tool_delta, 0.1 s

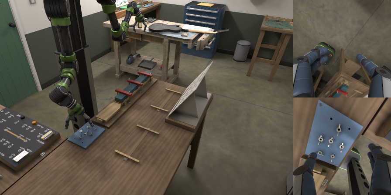R -383 853 929, 0 100 1, -100 0 -7, 126, tips 0 -74 146, 12 73 147, -12 73 147. L -56 640 2073, 0 100 0, 100 0 2, 71, tips 0 45 145, 12 -43 146, -12 -44 146. Base. Camera 1787, 1 57 82, 100 -2 0

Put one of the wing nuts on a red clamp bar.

R500499503499501500497t500508500i500493499m500493499 L500500500t500501499i500500500m500500500 B500500500
